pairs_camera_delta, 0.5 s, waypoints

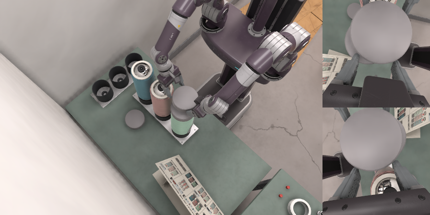R 66 -85 1253, 33 59 74, -71 67 -22, 73. L 158 -1 1218, -26 5 96, 70 -68 22, 73. Base. Camera 1574, -4 -35 -94

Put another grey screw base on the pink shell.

R: position x=+3 y=+3 z=-1 rotation rx=-0.6 ry=+0.5 rz=-0.6 grip=-1 | L: position x=-4 y=-3 z=+2 rotation rx=+0.5 ry=-0.4 rz=+0.3 grip=-1 | base forward=+5 left=-19 turn_left=+0.0
